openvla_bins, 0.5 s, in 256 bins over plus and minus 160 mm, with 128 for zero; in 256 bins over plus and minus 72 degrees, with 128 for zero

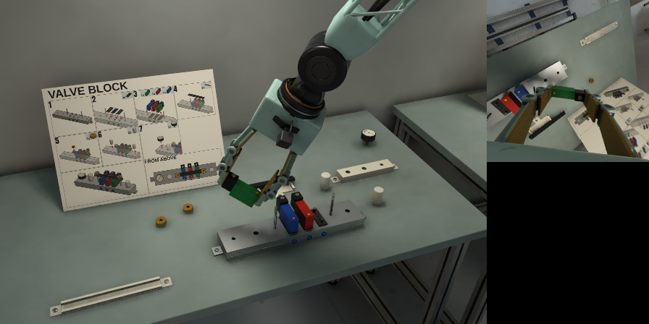R 2 47 1080, -42 66 63, -86 -50 -4, 81. Camera 823, 1 -81 -58

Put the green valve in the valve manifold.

177 114 134 114 158 140 103
